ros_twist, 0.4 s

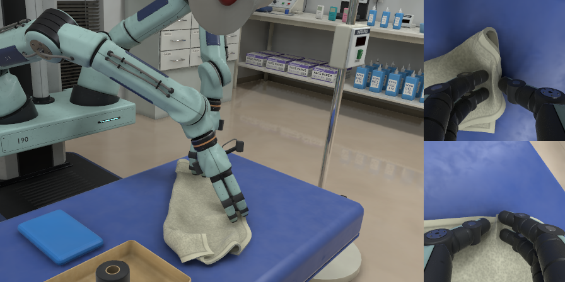R 837 37 27, 43 22 -88, 74 -64 21, 12, tips 0 -18 176, 15 15 178, -15 19 178. L 615 155 26, 7 -18 -98, -37 91 -19, 13, tips 0 17 177, 15 -18 179, -15 -19 179. Camera 1395 -731 569, -60 71 -36, 74 66 7

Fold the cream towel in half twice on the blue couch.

right_twist: {linear: {x: -0.008, y: 0.010, z: 0.000}, angular: {x: -0.01, y: -0.01, z: 0.00}}
right_gripper: {position: 0.000}
right_thumb: {thumb_x: 0.000, thumb_y: 0.013, thumb_z: -0.001}
right_index: {index_x: 0.000, index_y: -0.017, index_z: 0.000}
right_middle: {middle_x: 0.000, middle_y: -0.013, middle_z: 0.001}
left_twist: {linear: {x: 0.000, y: 0.001, z: -0.002}, angular: {x: -0.04, y: -0.02, z: 0.00}}
left_gripper: {position: 0.000}
left_thumb: {thumb_x: 0.000, thumb_y: -0.013, thumb_z: 0.000}
left_index: {index_x: 0.000, index_y: 0.006, index_z: -0.001}
left_middle: {middle_x: 0.000, middle_y: -0.004, middle_z: 0.000}
